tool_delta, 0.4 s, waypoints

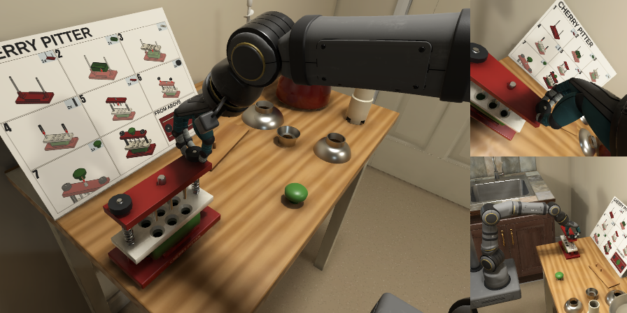R -47 306 396, 1 100 -1, -73 1 68, 21, tips 13 22 104, 20 56 105, 5 55 105. Base. Camera 456, 3 62 78, 100 -5 0

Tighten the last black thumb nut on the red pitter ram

R500500500499500578486t503515496i499492497m500493498 B500500500
